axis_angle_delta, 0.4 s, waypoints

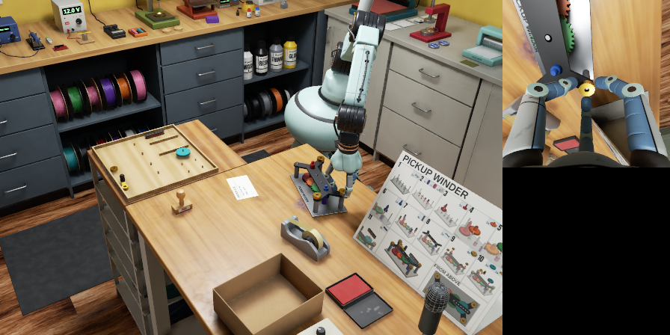R 174 -565 885, 0 2 -100, 99 14 0, 32, tips 0 -24 146, 21 12 146, -21 12 147. Base. Camera 532 -1816 1824, -40 73 -56, 87 49 1

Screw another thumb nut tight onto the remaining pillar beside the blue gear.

position: 0.1 0.0 -0.1; rotation: -0.03 0.03 -1.00 0.1; gripper: 2.6; thumb: 0.0 0.4 0.0; index: -0.4 -0.2 0.0; middle: 0.4 -0.3 0.0
base: 0.0 0.0 0.0
